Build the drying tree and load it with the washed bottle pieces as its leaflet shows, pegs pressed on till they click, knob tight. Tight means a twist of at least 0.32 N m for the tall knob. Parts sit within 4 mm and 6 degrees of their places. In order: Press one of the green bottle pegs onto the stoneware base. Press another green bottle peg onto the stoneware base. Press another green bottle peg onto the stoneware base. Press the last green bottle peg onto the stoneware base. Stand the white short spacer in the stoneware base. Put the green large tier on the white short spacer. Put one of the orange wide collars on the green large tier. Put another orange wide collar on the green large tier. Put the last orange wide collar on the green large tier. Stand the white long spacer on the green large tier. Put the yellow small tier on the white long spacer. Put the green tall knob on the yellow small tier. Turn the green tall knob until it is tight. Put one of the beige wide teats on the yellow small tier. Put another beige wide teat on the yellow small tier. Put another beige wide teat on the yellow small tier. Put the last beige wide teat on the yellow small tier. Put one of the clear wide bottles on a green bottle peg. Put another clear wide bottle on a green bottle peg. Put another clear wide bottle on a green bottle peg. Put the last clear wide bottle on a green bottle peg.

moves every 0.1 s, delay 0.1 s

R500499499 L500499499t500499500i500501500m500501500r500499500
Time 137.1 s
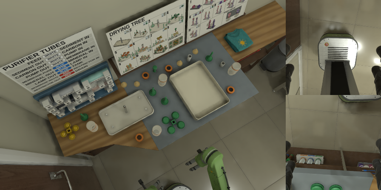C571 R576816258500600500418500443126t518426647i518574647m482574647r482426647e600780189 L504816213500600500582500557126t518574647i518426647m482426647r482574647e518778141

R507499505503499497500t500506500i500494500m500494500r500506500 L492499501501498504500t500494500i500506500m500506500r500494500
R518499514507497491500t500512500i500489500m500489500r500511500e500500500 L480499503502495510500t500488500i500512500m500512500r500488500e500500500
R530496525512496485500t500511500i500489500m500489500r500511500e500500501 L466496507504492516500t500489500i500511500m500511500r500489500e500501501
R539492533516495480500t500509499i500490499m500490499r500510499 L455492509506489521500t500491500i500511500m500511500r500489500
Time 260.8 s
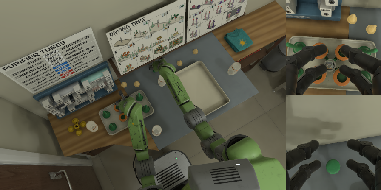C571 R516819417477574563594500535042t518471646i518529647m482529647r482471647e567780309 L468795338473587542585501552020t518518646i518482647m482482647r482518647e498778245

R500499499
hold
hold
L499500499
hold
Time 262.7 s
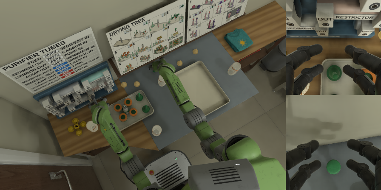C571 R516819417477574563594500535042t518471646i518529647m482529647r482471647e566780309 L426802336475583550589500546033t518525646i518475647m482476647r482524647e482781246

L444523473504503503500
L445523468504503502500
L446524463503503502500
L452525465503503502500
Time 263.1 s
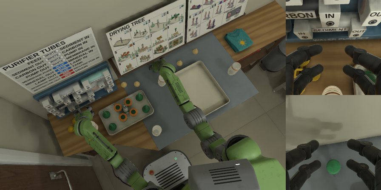C571 R516819416477574563594500535042t518471646i518529647m482529647r482471647e567780309 L403812326475580555591500541033t518525646i518475647m482476647r482524647e473784242

L459526471503502502500
L473526482
L486525491501501501500
L496518497
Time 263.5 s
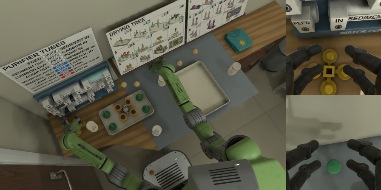C571 R516819416477574563594500535042t518471646i518529647m482529647r482471647e566780309 L385823314476577559592500538033t518524646i518475647m482476647r482524647e465786237

L500507499
hold
hold
hold
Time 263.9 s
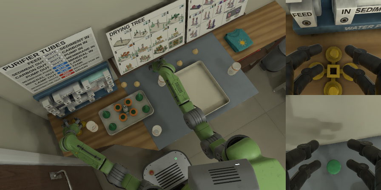C571 R516819416477574563594500535042t518471646i518529647m482529647r482471647e566780309 L384828314476577559593500538033t518525646i518475647m482476647r482524647e465787237

hold
hold
L502498500
hold
hold
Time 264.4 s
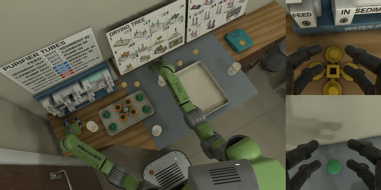C571 R516819416477574563594500535042t518471646i518529647m482529647r482471647e566780309 L384827314476577559593500538033t518525646i518475647m482476647r482524647e465787237

hold
R502512500 L501513499
R503525500 L501526498
R503532499 L501531498
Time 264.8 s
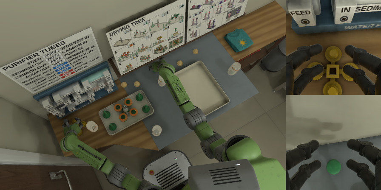C571 R516822416477574563594500535042t518471646i518529647m482529647r482471647e567780309 L384831314476577559593500538033t518525646i518475647m482476647r482524647e465788237

R502526499 L501525498
R502516499 L501515498
Le501509500
hold
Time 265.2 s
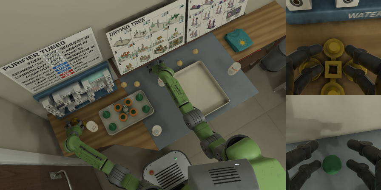C571 R516831417477574563594500535042t518471646i518529647m482529647r482471647e567784308 L384840313476577559593500538033t518525646i518475647m482476647r482524647e466791236

R501499498
Rt500502500i500497500m500497500r500503500 Lt500498500i500503500m500503500r500497500
Rt500505500i500495500m500495500r500505500 L502499500t500495500i500505500m500505500r500495500
R501499498i500495500m500495500r500505500 L503498500i500505500m500505500r500495500
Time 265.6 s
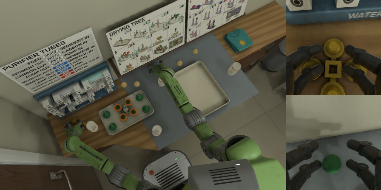C571 R516831416477574563594500535039t518472646i518528647m482528647r482473647e567784308 L384840313476577559593500538031t518523646i518477647m482477647r482523647e466792236

Rt500505500i500495500m500495500r500505500 Lt500498500i500502500m500501500r500499500
Rt500502499i500496499m500496499r500504499 L502497499t500495498i500509497m500511496r500490496
Rt500512496i500482494m500482494r500518494 Lt500488495i500520492m500522491r500479491
Rt500521492i500470487m500470487r500530487 Lt500483493i500525488m500528487r500472487
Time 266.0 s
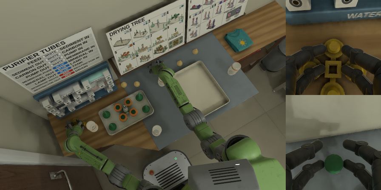C571 R516831416477574563594500535027t518478646i518521646m482523646r482478646e567784308 L385839313476577559593500538017t518517645i518484645m482480646r482520646e466792236

Rt500522490i500469484m500465483r500535483 L501499499t500489495i500517492
Rt500491504i500514505m500500501r500500501 Lt500509505i500485507m500501501r500499501
Rm500500501 Li500485507r500499501
Ri500517507
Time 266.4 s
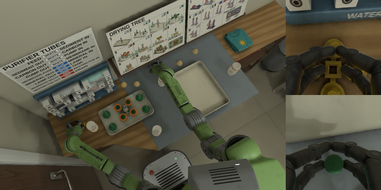C571 R516831416477574563594500535006t518487644i518509642m482522647r482478647e567784308 L385839313476577559593500538006t518513645i518491644m482480647r482520647e466792236

Lr500496500
R502498498m500498500 Lt500501500m500504499
Rm500497499r500503499 Lr500495499
Lm500505498
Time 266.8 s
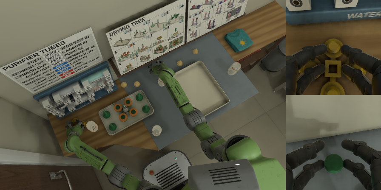C571 R517831416477574563594500535025t518480646i518520647m482523647r482477647e567784308 L385839313476577559593500538019t518518647i518483647m482479648r482520648e466792236

Rm500496499 Lr500494498
Lm500506498
Rr500504499
R501494499m500496499 L501490499m500507498r500494498
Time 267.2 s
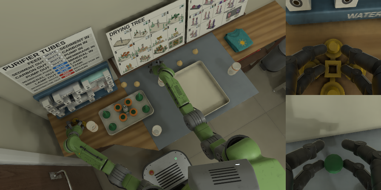C571 R517831416477574563594500535025t518480646i518520647m482522647r482478647e567784308 L385839313476577559593500538020t518518647i518483647m482480647r482520648e466792236

R501485499 L501477499r500493498
R499477497m500495499r500505499 L503459499r500493497
R496474494500499501500 L506444499m500508498e500488502
R491478488501499501500 L515436502500499500500m500508497r500493497e502488504
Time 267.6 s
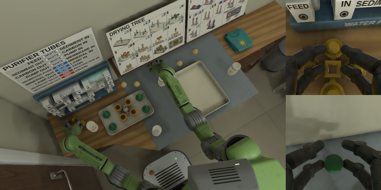C571 R516825415477574563594500535025t518480646i518520647m482522647r482478647e567783307 L385828313475577559593500538020t518518647i518483647m482480647r482520647e466790236

R486485481503499501500m500495499r500505499e497505488 L525436505500499500500m500509497r500492497
R480491474504499502500m500494499r500506499e496513483 L537441510500498500500
R474494468505499502500e496513478 L547448514500498500500m500509497e509492505
R471493465506499502500m500494498 L555459516500497499500r500491497
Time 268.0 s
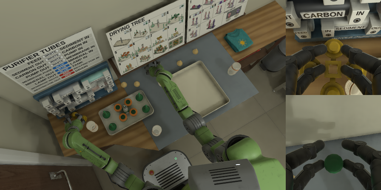C571 R509819407474571566593500536025t518480646i518521647m482522647r482478647e566785302 L396803316473576559592501540020t518518647i518482647m482480647r482520647e470785237

R470493463506498502500r500506498 L559471517500497499500m500510497
R471493465505498502500m500493498 L563480518500497499500r500490497
R474494469504498502500r500507498e497504490 L566484519500497500500e532496499
R483493472501498501500r500507498e497503493 L568486518500497500500m500511497e531496499
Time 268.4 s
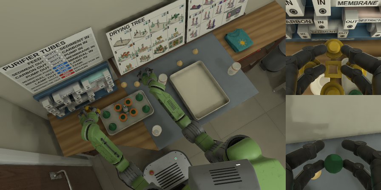C571 R495816391470564571592500539025t518480646i518521647m482522647r482478647e564789291 L423791324470576557589501545020t518518647i518482647m482480647r482520647e484785238

R493490472497497499500m500493498e500499490 L568487517500497499500r500489497e517499500
R502488473493496497500 L567489517499496499500
R506481476490494496500 L567489519500496500500
R505477480491491496500 L561492518500497500500m500512496r500488497
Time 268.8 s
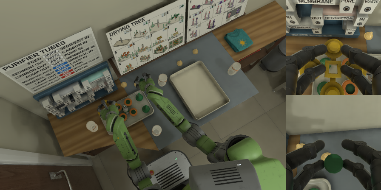C571 R493812381469569566590500543025t518480646i518521647m482522647r482478647e565789287 L447787330467577556587501550020t518518647i518482647m482480647r482520647e492785239

R499474485495488497500r500508497 L552495516500498499500
R494483490498491499500m500492497 L537505512500498499500
R492499495499497500500 L521516507m500513496r500487496
R494508497 L509518502
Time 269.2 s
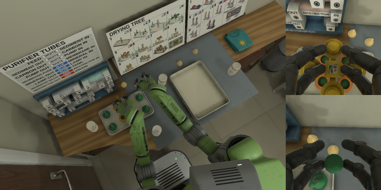C571 R492805376464574557585500553025t518480646i518521647m482522647r482478647e565785288 L467788336465576554585501553020t518518647i518482647m482480647r482520647e500785240

L503510499
Rr500508498
Rm500491498r500509498 Lm500514495r500486495
hold
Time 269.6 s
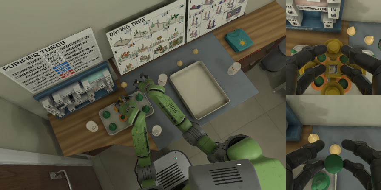C571 R491807376464574557585500553025t518480646i518521647m482522646r482478647e565785288 L467791336466576555585500553020t518518647i518482647m482480647r482520647e501786239

hold
Rr500509497
L500500500m500515495r500486495
L499504499r500485495
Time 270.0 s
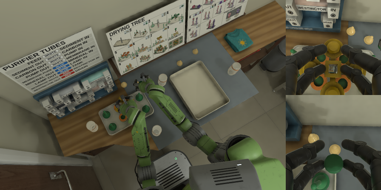C571 R491807376464574557585500553025t518480646i518521647m482522647r482479647e565785288 L467791336466577555585500553020t518518647i518482647m482480647r482519647e501786239

Rr500509497 L498509499500501500500
Rm500490497 L498511499r500485494
L499510499m500516494
L500510499
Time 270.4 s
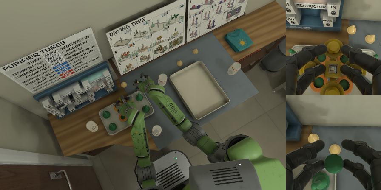C571 R491807376464574557585500553025t518480646i518521647m482522647r482479646e565785288 L466795337467577555585500552020t518518647i518482647m482480647r482519647e500787238

Rr500510497 L500511499r500484494
L501511499
Rm500489497 L501510499m500517494
L502509499
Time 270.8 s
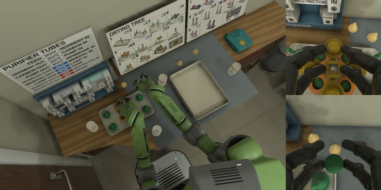C571 R491807376464574557585500553025t518480646i518521647m482522647r482479646e565785288 L466799337466577555585500552020t518518647i518482647m482480647r482519647e501789237

L502509498
Rm500489496
Lm500518493r500483494
L501500499
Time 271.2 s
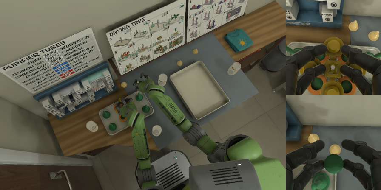C571 R491807376464574557585500553025t518480646i518521647m482521647r482479646e565785288 L466802337466576555585500552020t518518647i518482647m482480647r482519647e501790235

hold
Rm500489497 Lt500503500i500496500m500515494r500486494
Lt500506500i500493500m500511494r500490494
Rm500488497 Lr500491495
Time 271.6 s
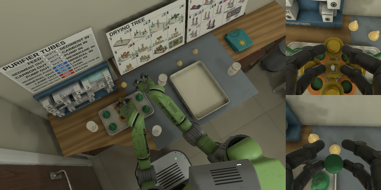C571 R491807376464574557585500553025t518480646i518521647m482521647r482479646e565785288 L466802337466577555586500552023t518520647i518481647m482480647r482519647e501790235

Rr500511498 Lm500510495r500492496
R501499499 Lm500509496
Rm500488496 Lr500493497
Rr500512496 L501498498m500508497r500494498
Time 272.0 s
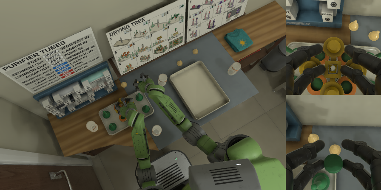C571 R491807376464574557585500553025t518480646i518521647m482521647r482478647e565785288 L466803337466577555586500552032t518524647i518476647m482480645r482520645e501791235

L501497498m500507497r500495498
Lr500496498
Rr500512496 L501496498m500506498r500496499
L501495498m500505498r500497499
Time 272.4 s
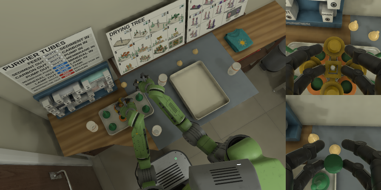C571 R491807376464574557585500553025t518480646i518521647m482521647r482478647e565785288 L466802337466577555586500552032t518524647i518476647m482480645r482520645e501790235

L501493499m500504499
Rr500513495 L501493499m500503499r500498500
Lm500502500r500498500
Lm500501500r500499500
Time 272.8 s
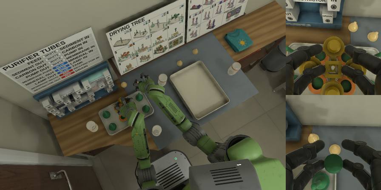C571 R491807376464574557585500553025t518480646i518521647m482521647r482479647e565785288 L466800336466576555586500552032t518524647i518476647m482480645r482521646e501790236

Lr500499500
Lm500500501
Lr500500501
Lm500499500
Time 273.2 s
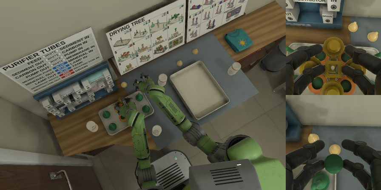C571 R491807376464574557585500553025t518480646i518521647m482521647r482479647e565785288 L466800336466577555585500552032t518524647i518476647m482479646r482521646e501789236

Lm500498500r500502500
L500500498m500497500r500502500
Rr500513496 Lr500502500
hold
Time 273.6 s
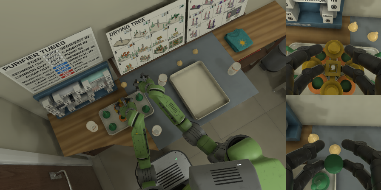C571 R491807376464574557585500553025t518480646i518521647m482521647r482479647e565785288 L466800336466577555585500552032t518524647i518476647m482477646r482523646e501790236

hold
R498484495 L501485499r500501500
R494469489500499499500m500487496 L500473498500499500500
R487462476500497499500 L491472493500497500500
R480467464500495500500 L478484486499494500500
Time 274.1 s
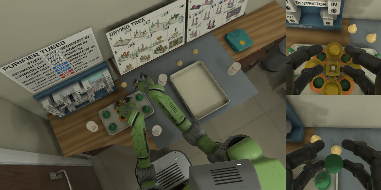C571 R490801374464574557584500553025t518480646i518521647m482521647r482479647e564783288 L466795336466576555585500552032t518524647i518476647m482476646r482524646e501787237

R474470455500494500500m500487495 L462498478500491500500
R471470451500493500500 L449509471500488500500
R469470450499493500500r500514495 L443516467500486500500
R470471451499493500500 L443517465500485501500
